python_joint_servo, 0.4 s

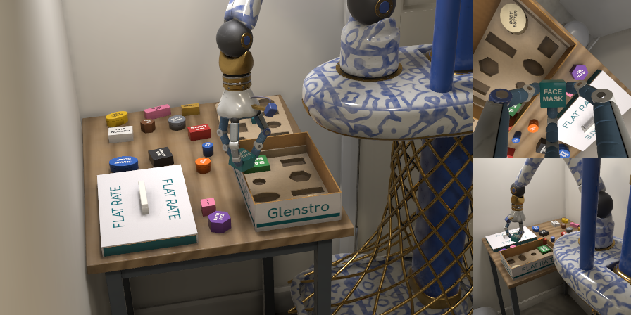R joints -14 32 19 115 -6 29 27, 423 244 131, 1 15 -99, 99 13 3, 39, tips 0 -29 146, 27 16 146, -19 12 146. Torso joints 594. Base. Camera 656 1690 959, -13 -86 -50, -98 18 -5
arm.servo_j([-0.249, 0.553, 0.330, 2.014, -0.098, 0.512, 0.472])
arm.gripper.move(0.039)
arm.move_thumb(0.000, -0.029, 0.146)
arm.move_index(0.027, 0.016, 0.146)
arm.move_middle(-0.019, 0.012, 0.146)
torso.move(0.594)
base.move(0.000, 0.000, 0.000)

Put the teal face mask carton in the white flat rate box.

arm.servo_j([-0.433, 0.482, 0.230, 2.208, 0.074, 0.220, 0.876])
arm.gripper.move(0.024)
arm.move_thumb(0.000, -0.023, 0.144)
arm.move_index(0.019, 0.010, 0.143)
arm.move_middle(-0.014, 0.009, 0.144)
